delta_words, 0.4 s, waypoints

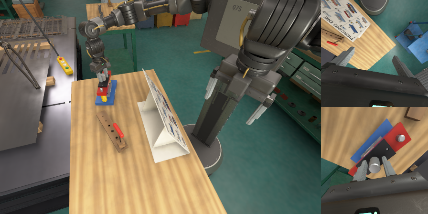R -314 650 784, 0 100 0, -45 0 -89, 43. L 196 299 272, 0 100 0, 74 0 -67, 110. Base. Camera 1635, 5 76 65, 100 -6 0

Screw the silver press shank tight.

R left 1 down 1 away 1 cw 13 B500500500
